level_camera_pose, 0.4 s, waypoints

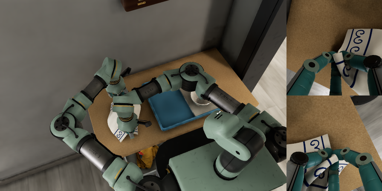R -108 967 430, 1 100 -4, -69 -2 -73, 0, tips 0 -11 145, 5 1 142, -5 2 143. L -176 929 617, -5 99 15, 97 9 -22, 2, tips 0 16 146, 5 2 148, -4 2 148. Base. Camera 1006, -4 84 54, 100 5 0
R473742357501600496431498427000t500500500i500500500m500500500 L456732404495599515597509478002t500500500i500500500m500500500 B500500500

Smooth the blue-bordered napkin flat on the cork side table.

R473737357501600496431498427032t500527481i471485474m530484473 L456729405494599515597509478015t500487494i476509484m522509485
